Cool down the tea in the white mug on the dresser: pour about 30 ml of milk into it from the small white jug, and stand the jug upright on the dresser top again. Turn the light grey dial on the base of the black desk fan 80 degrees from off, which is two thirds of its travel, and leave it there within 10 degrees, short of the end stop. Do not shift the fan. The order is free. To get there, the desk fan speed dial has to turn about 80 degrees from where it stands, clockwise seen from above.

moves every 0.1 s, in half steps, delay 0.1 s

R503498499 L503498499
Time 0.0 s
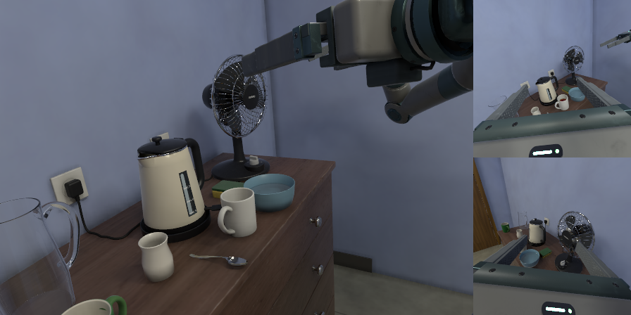C518 R561517510407526474475506597128e649573560 L520510361456517588590507544128e554582293

L499504502
L491512504498496499495
L477526507496492495500
L462540512494488491490
L446558516491484488500
L434576521488480486495
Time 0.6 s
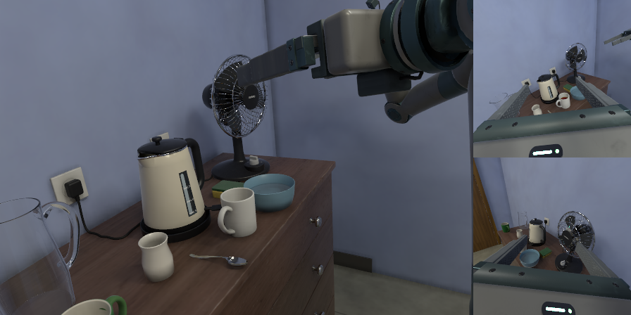C518 R561517510407526474475506597128e649573560 L516513362453520586588506547118e555583293

L423588523487476483500
L419594526485474482495
L419598526485474482500
L422600528484472481494
L424602529484472481500
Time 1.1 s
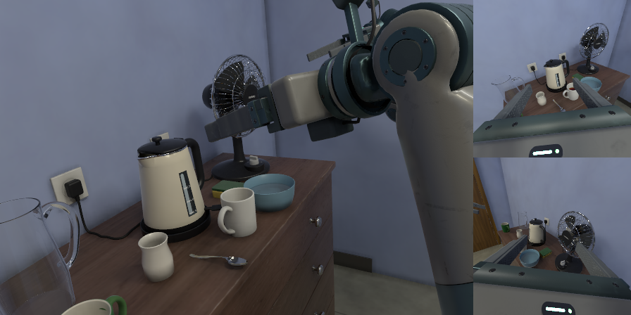C518 R561517510407526474475506597128e649573560 L500531367444534576580501560108e559588295

L427602533484472481495
L428602534484472481500
L432602536484472481495
L434604535485472482500
L436604536485472482500
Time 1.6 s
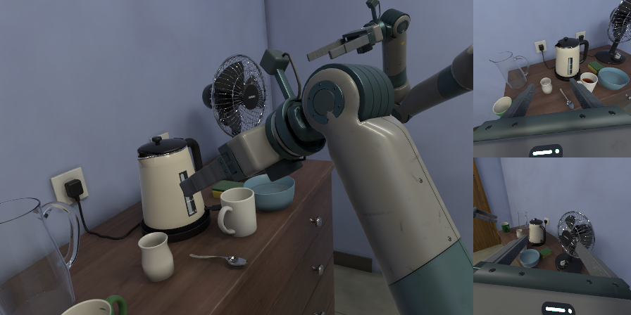C518 R561517510407526474475506597128e649573560 L484553374437550559567498574092e557588296

L438604537484472481500
L440602538484472481500e450504547
L444594534485474482500e451510554
L452582529488478486503
L462564524490482489500
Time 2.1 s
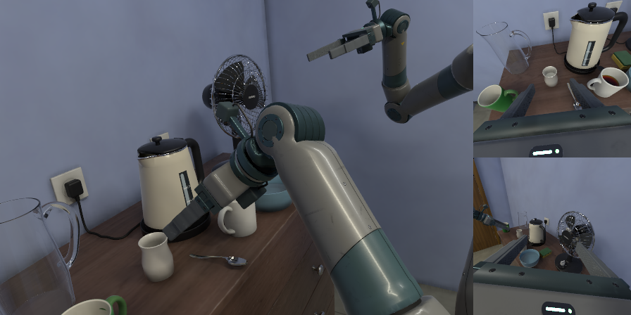C518 R561517510407526474475506597128e649573560 L471575382435565540551498586092e549588303

L474546517494486491497
L484528511494492494500
hold
hold
hold
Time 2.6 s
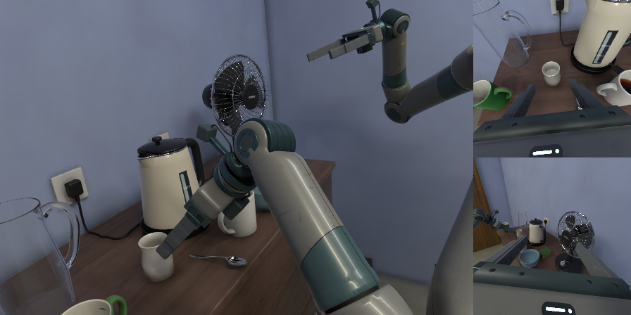C518 R561517510407526474475506597128e649573560 L465585386436571530543500590090e544590310

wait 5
L504496498
hold
hold
hold
hold
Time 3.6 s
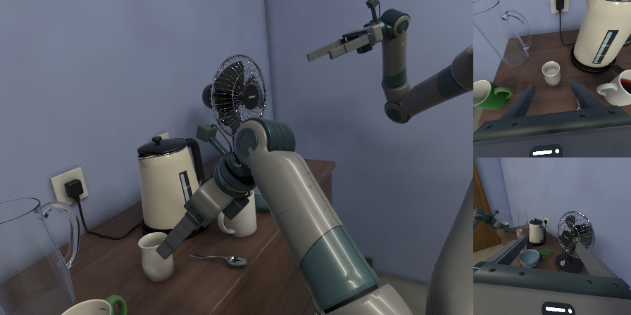C518 R561517510407526474475506597128e649573560 L465585386436571530543500590090e544590310

L499502502
L492508505
L483518509
L474528512
L465538516
L458546519
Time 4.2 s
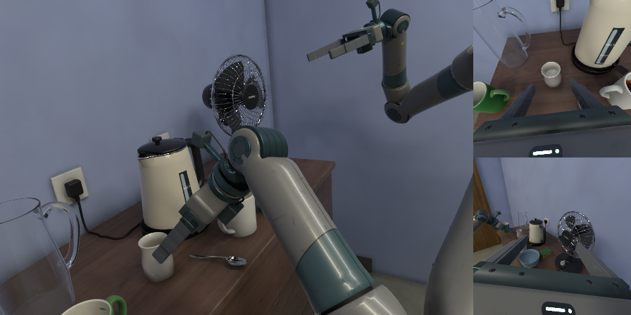C518 R561517510407526474475506597128e649573560 L462588387436571530543501590090e544591311

L453550523
L453550523
L459546522
L464540518
L474530512
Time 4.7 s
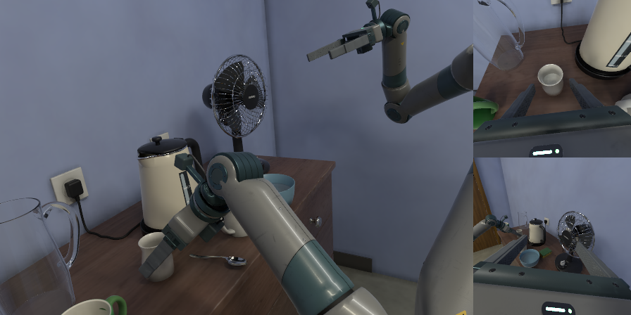C518 R561517510407526474475506597128e649573560 L452599392437571530543501590090e543594317

L480520509
hold
hold
hold
hold
L503498499502500501460
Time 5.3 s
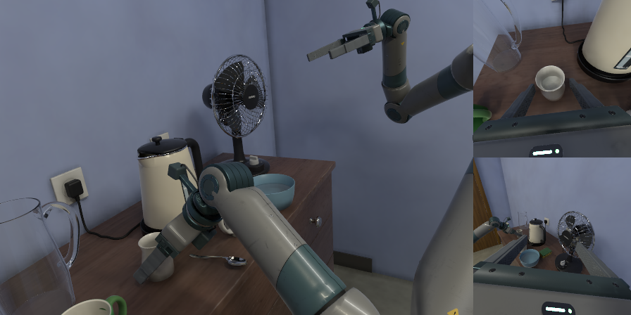C518 R561517510407526474475506597128e649573561 L449603394436571530543501590090e543595319

L503498499502500501460
L503498499500500500460
L501498498500500500490
L501498498500500500490
L501498498500500500490
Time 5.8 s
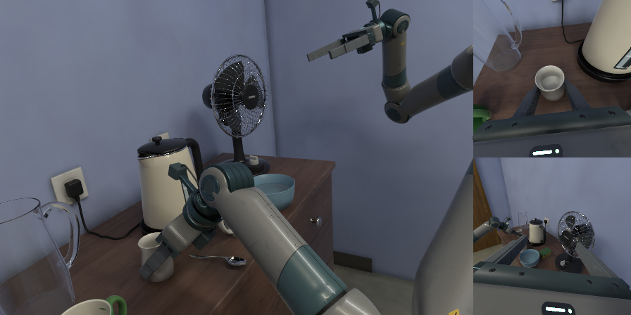C518 R561517510407526474475506597128e649573560 L449603394436571530543500590061e543596319

hold
hold
hold
hold
L502492501
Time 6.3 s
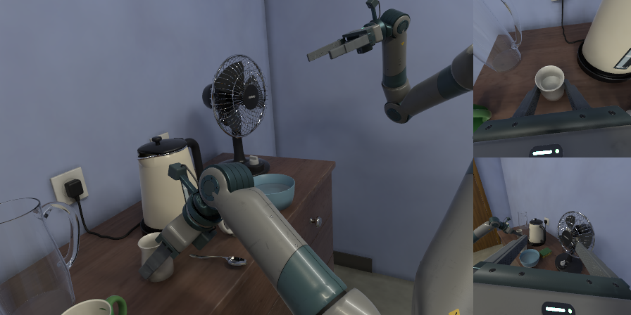C518 R561517510407526474475506597128e649573560 L449603393436571530543500590061e543596319

L503482502
L510466506
L520450510
L535436519502502497500
L548424529502506492500
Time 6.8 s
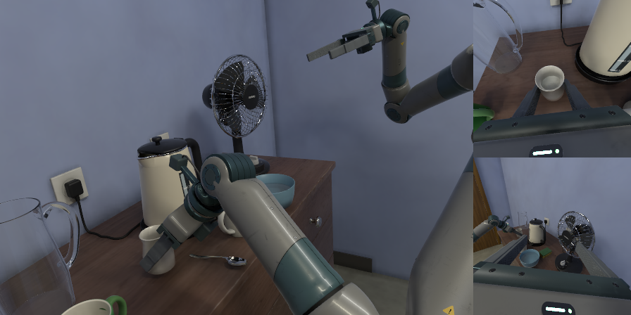C518 R561517510407526474475506597128e649573560 L450598395436571530543500590061e542594319

L563420538506510487500e459476529
L577420547507516481500e455470529
L587426553508522475500e448450513
L592430553509526470500e443430494
L596436553511528467500e444410473
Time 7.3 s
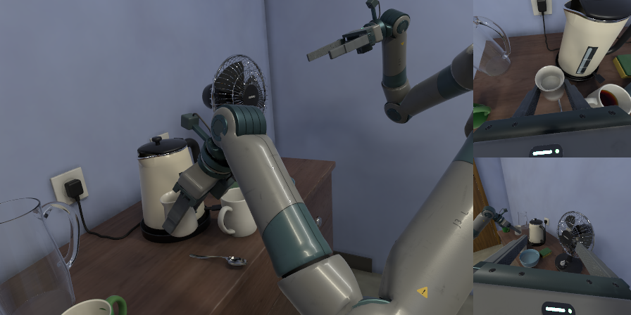C518 R561517510407526474475506597128e649573560 L464582403448576539551491586061e534588323

L602442552513530463500e452412471
L607448551511530462500e460418473
L610454550511530462500e468444495
L612464551511530462500e474464508
L610476555513530463500e480476509
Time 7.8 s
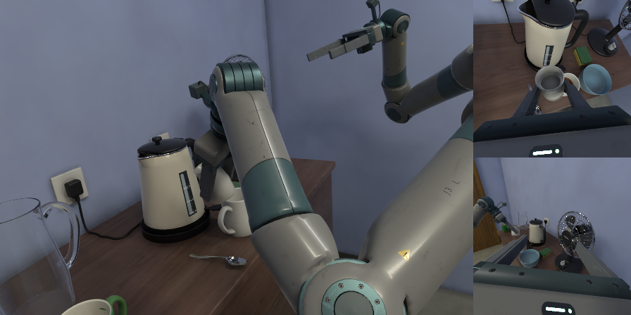C518 R561517510407526474475506597128e649573560 L485572414478582552562471573061e524572319

L604492556513530463500e487494518
L597506556513528463500e492512528
L583516552511526467500
L569520549510522471500
L550518537508516479500
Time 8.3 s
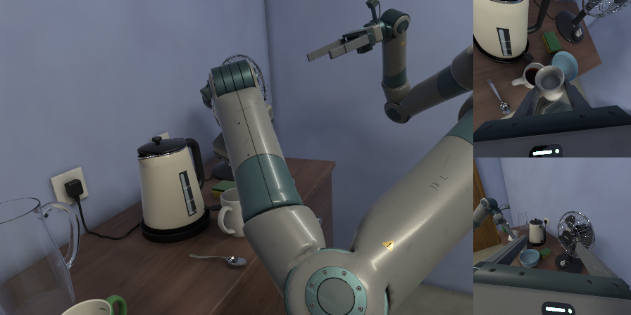C518 R561517510407526474475506597128e649573560 L505572425509580560565450557061e521571323

L535514528505512484500
L520508514
L510502506
hold
hold
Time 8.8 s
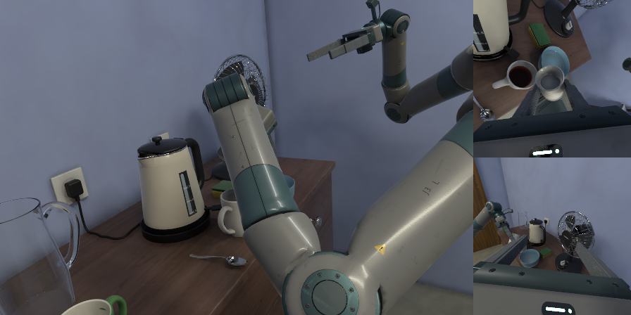C518 R561517510407526474475506597128e649573561 L510575430520577561564443551061e522575327

hold
hold
hold
hold
hold
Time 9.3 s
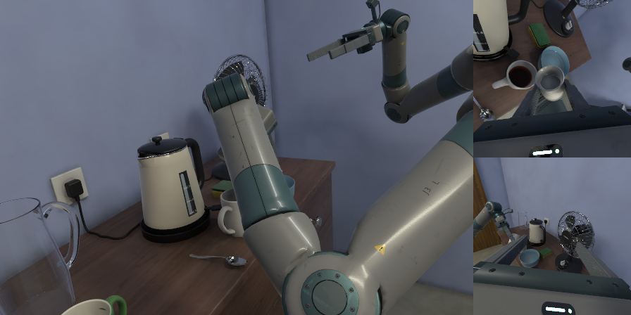C518 R561517510407526474475506597128e649573561 L510575430520577561564443551061e522575327

hold
L505500499502500485500
L507504500501500471500
L509506501501500459500
L507506500500500453500
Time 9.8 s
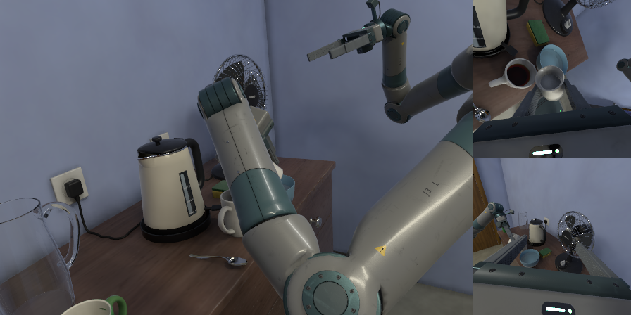C518 R561517510407526474475506597128e649573561 L511575430528574561558436550061e522576327

L507506500500500453500
L505506499500500453500
L503506499502498454500
L501506498501498456500
L503502499500500469500
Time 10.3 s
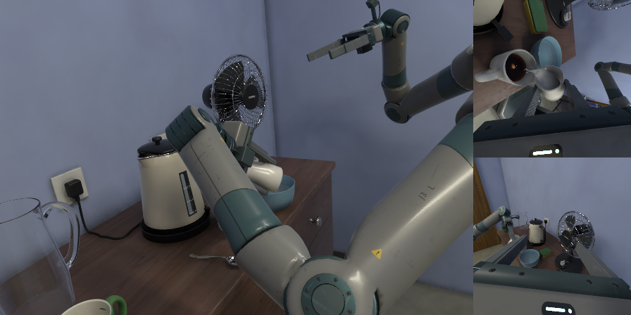C518 R561517510407526474475506597128e649573561 L512577430551560561533420550061e523579331

L503500499500500484500
hold
L503498499499500502500
L503496499501500514500
L503494499500500531500e498494496
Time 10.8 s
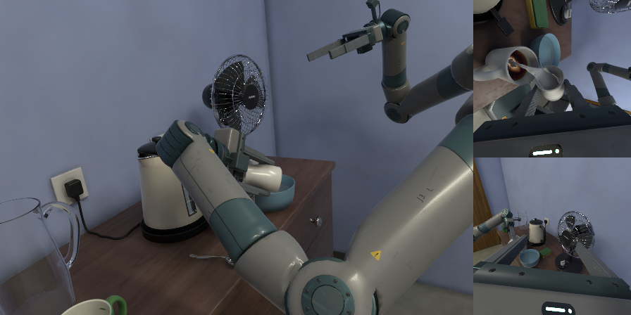C518 R561517510407526474475506597128e649573561 L512578430556555561526418550061e523580332

L501488498501500540500
L500486500501500545500
L498490499500500547500
L498496499500500547500
L497502498500500547500
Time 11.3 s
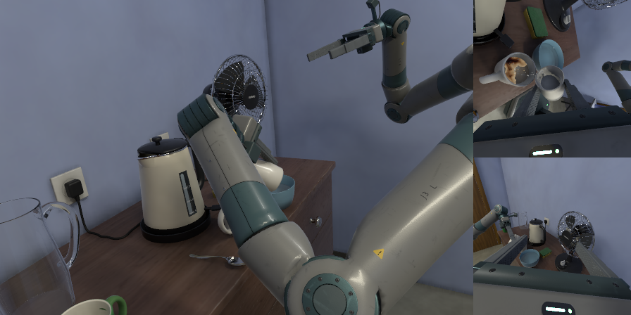C518 R561517510407526474475506597128e649573561 L511576430538569561549429551061e523578330

L494502499499500544500
L497502498500500531500
hold
L500498500
hold
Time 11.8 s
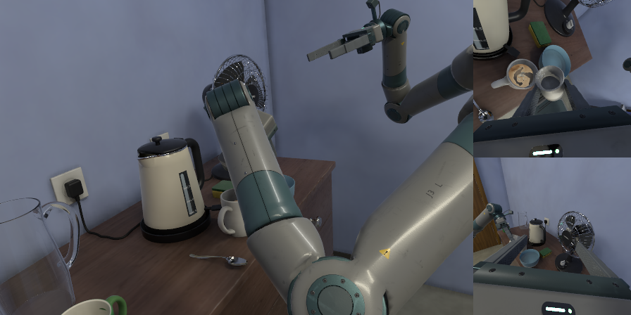C518 R561517510407526474475506597128e649573560 L510577430521576561564442551061e523576326

hold
hold
L503496499499500502500
hold
hold
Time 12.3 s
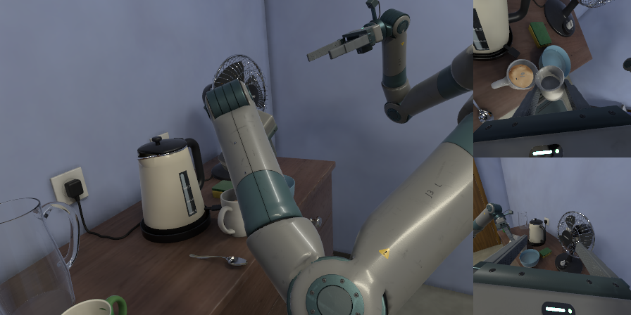C518 R561517510407526474475506597128e649573560 L510577430520576561564442551061e523576326

hold
hold
L494492491501500503500
L483486485500500507500
L463476476501500514500
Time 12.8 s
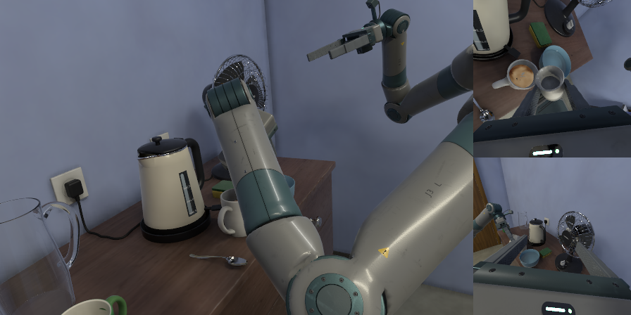C518 R561517510407526474475506597128e649573560 L510577430520577561565443551061e523576326

L445472467501500522500
L422470455499498529500
L403476448499498537500
L389488447498498538500e504480470
L382504448500498539500
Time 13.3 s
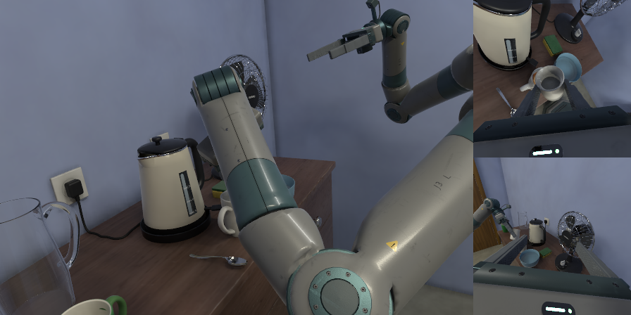C518 R561517510407526474475506597128e649573560 L495572422505579561574456551061e522570321

L377524452500498539500
L376538453499496541500
L379548457499496541500
L381554456497496540500
L383558457498498538500
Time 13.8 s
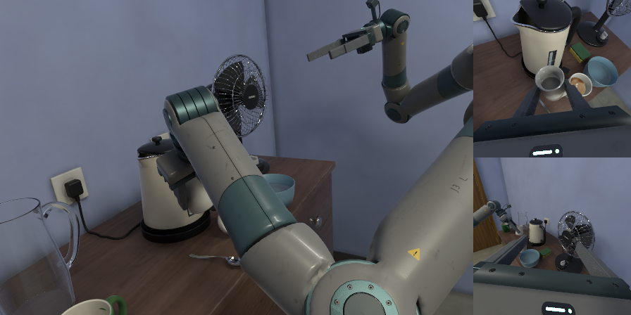C518 R561517510407526474475506597128e649573560 L469578412482578561582478552061e525570315

L386562461499498537500
L393566464500498531500
L403566467499498525500
L422566471499498518500
L441562478500498512500
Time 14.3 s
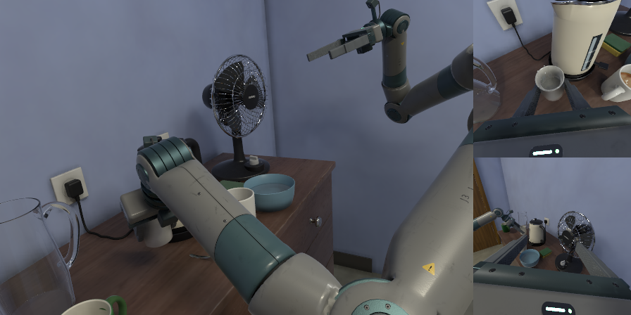C518 R561517510407526474475506597128e649573560 L447591405465572560585497553061e529574312

L463556487500498507500
L483544494e507524516
L494530499
L500518500
hold
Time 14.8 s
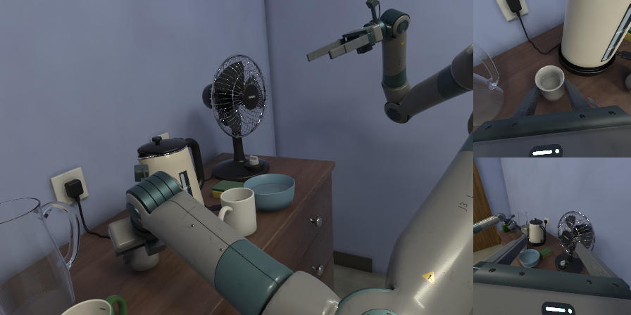C518 R561517510407526474475506597128e649573560 L440602403462571560584500554061e531578314

hold
hold
hold
hold
hold
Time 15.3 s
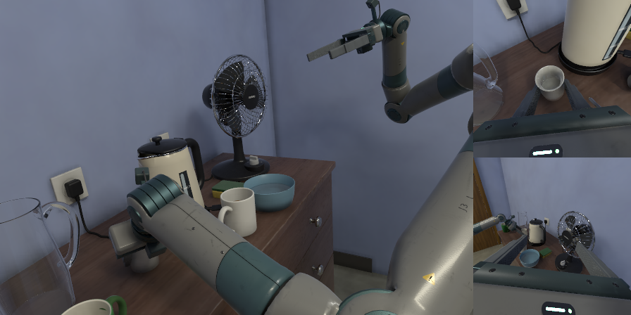C518 R561517510407526474475506597128e649573560 L440603403462571559584501554061e532579314

L503496502
hold
hold
hold
L503496499500500500525
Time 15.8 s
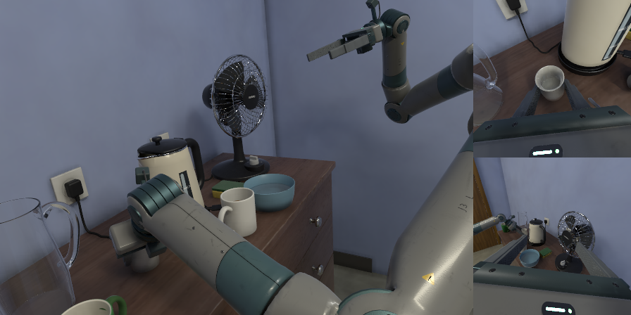C518 R561517510407526474475506597128e649573560 L440603403462571559584500554061e531579314

hold
hold
hold
hold
L505492496
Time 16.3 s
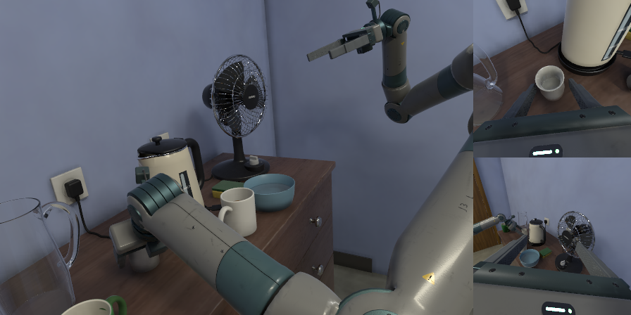C518 R561517510407526474475506597128e649573560 L440602403462571559584500554086e531579314

L508484491
L514468480
L516454470
L517436456
L516424447
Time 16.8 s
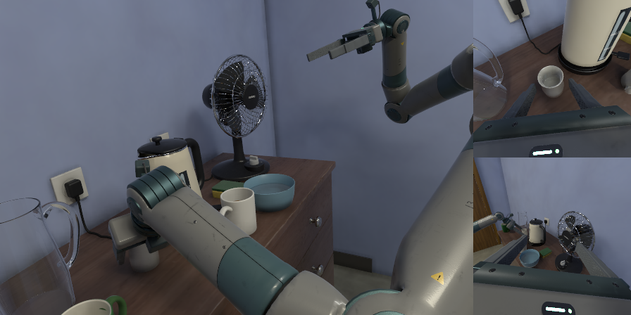C518 R561517510407526474475506597128e649573560 L442597399461571559584501554086e532577311

L510412436
L506406431
L500410434
L497420442
L498440457e494470487
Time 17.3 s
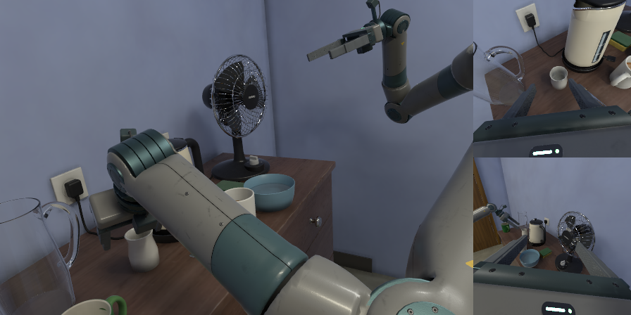C518 R561517510407526474475506597128e649573560 L443580386462571559584500554086e533566302

L498456468
L500476484
L501486491
hold
hold
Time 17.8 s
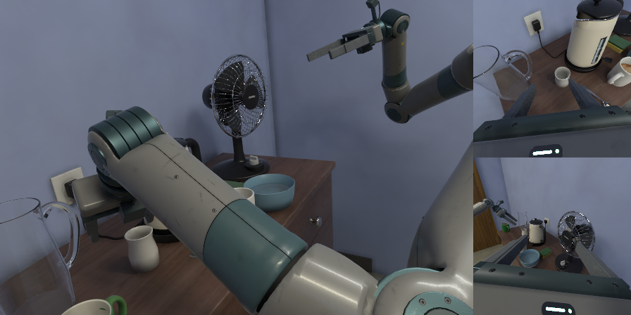C518 R561517510407526474475506597128e649573560 L442573381462571560584500554086e532562299

hold
R499508502500500500496
R492522502501502498487
R481542505501504494500
R470560507503506490485
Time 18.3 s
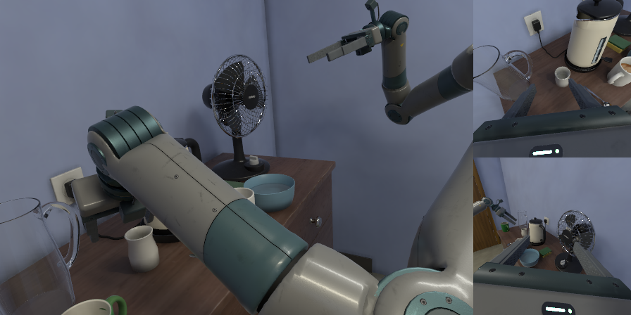C518 R560519510407527474475506597115e650574560 L442573381462571559584500554086e532562299

R459582510504508486500
R449600511505510484485
R444610511503510483500
R442614511504510481485
R441616513506512483500
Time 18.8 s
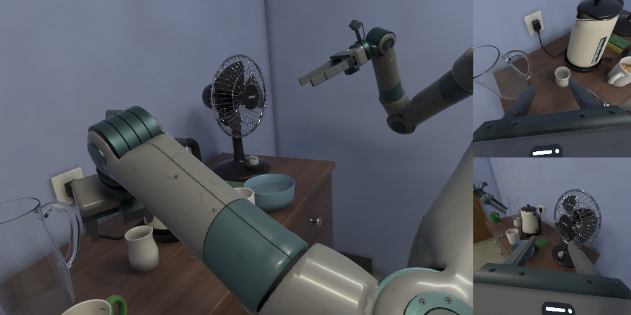C518 R550538512409537480481506598071e649582555 L442573381462571559584500554086e532562299

R441616513506512483487
R441618513506512483500
R439616512504512481491
R436614513505512480500
R433608514505512480500
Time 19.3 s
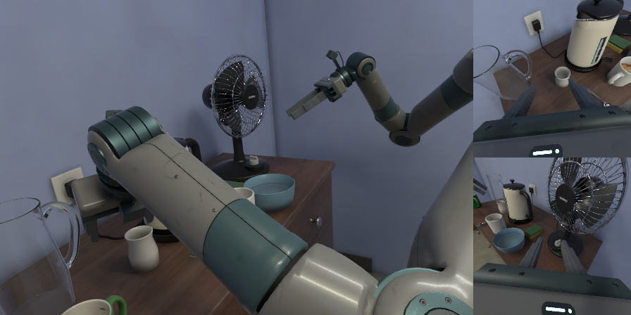C518 R536563515414549489490504599048e647592547 L442573381462571559584500554086e532562299

R428602515507512481500
R424594517506512483500
R427578517505510484500
R434562516504510486503
R448542513504506489500
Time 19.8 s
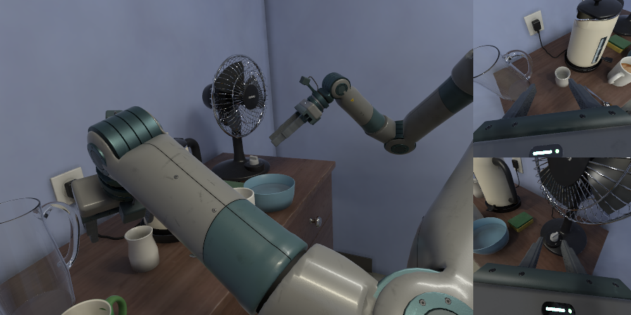C518 R521583518420560497498502600048e638596540 L442573381462571559584500554086e532562299

R463528508502504492495
R480512506
R493506503501502498500
hold
hold
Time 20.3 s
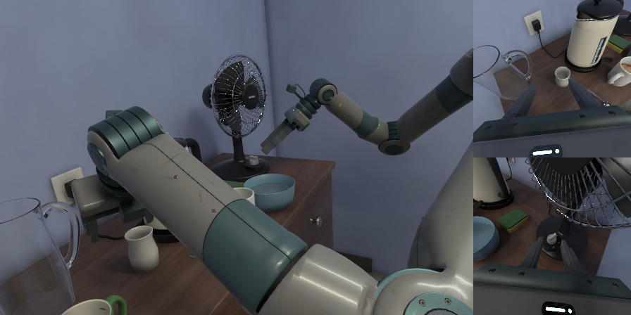C518 R514588520423564500501500600046e632596537 L442573381462571559584500554086e532562299

hold
hold
hold
hold
R503496499
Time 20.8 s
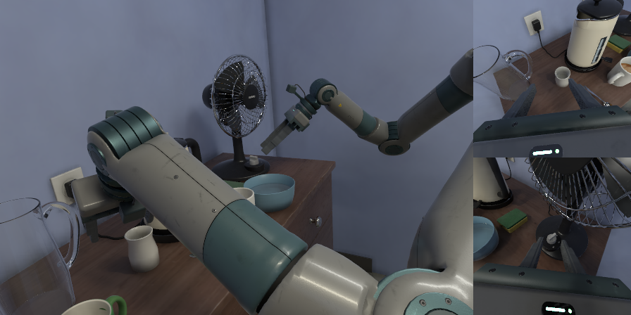C518 R514588520423564501501500600046e632596537 L442573381462571559584500554086e532562299

R504496500
hold
R505496503
hold
hold
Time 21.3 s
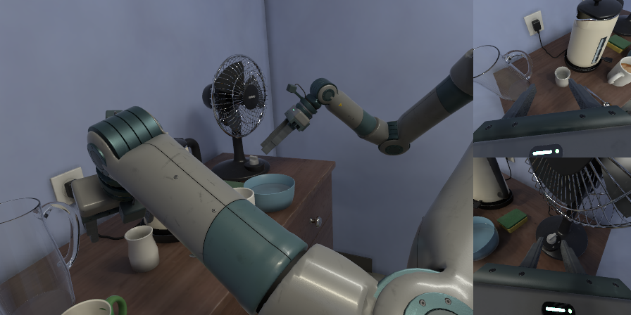C518 R515588520423564501501500600046e632596537 L442573381462571560584500554086e532562299

hold
hold
R498502499
R493506500
R486512501
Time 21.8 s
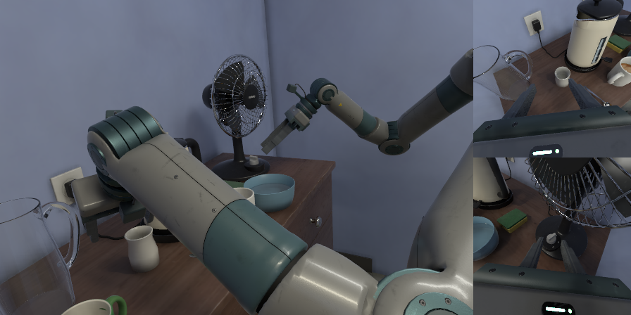C518 R514588520423564501501500600046e632595537 L442573381462571560584500554086e532562299

R480518502
R473524502
R467528501
R467528501
R469524500
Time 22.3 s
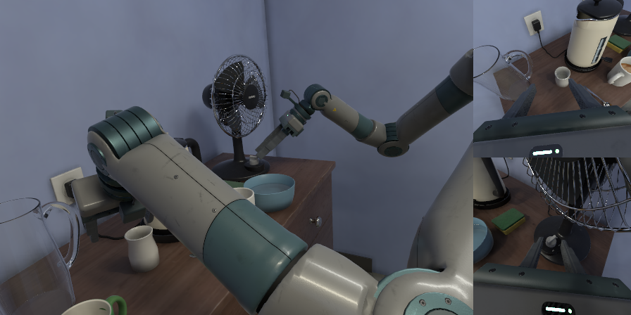C518 R509593520424564501501500600046e630596535 L442573381462571559584500554086e532562299

R478518501
R486512501
hold
hold
hold
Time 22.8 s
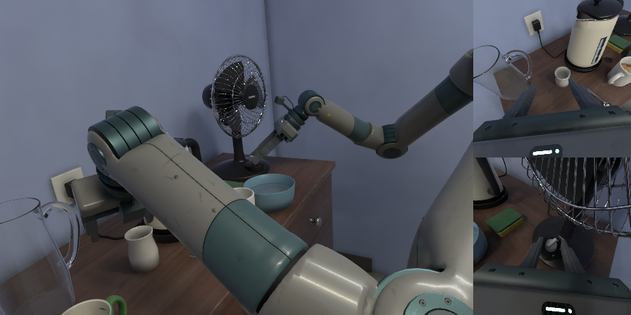C518 R504596520423564501501500600046e627597533 L442573381462571559584500554086e532562299

R502498501499500502460
R502498501500500500460
R502498504500500500470
hold
hold
